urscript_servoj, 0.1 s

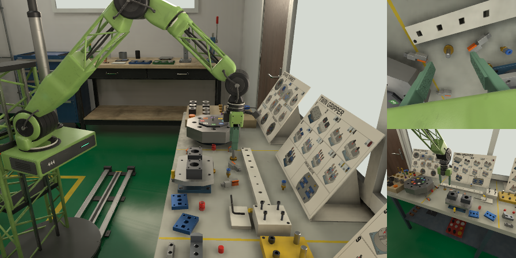R joints -12 42 91 0 48 -9, 902 175 75, -1 0 -100, 35 -94 0, 76. Torso joints 580. Camera 1154 -875 535, -35 87 -35, 93 37 0
servoj([-0.2049, 0.7279, 1.5874, 0.0010, 0.8399, -0.1521])
rq_move(69)
set_torso([0.580])

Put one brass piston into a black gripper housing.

servoj([-0.2130, 0.7446, 1.5968, 0.0026, 0.8050, -0.1453])
